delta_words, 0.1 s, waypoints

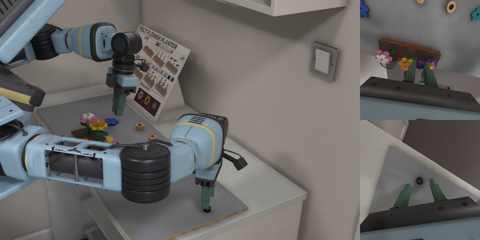R 85 732 1026, 0 100 0, -28 0 -96, 48. L -184 608 1308, -16 98 -10, 52 0 -86, 20. Base. Camera 784, 1 44 90, 100 -1 0

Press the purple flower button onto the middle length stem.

R up 1 tipaway 0 L left 65 up 2 away 49 ccw 5 close 20 B500500500
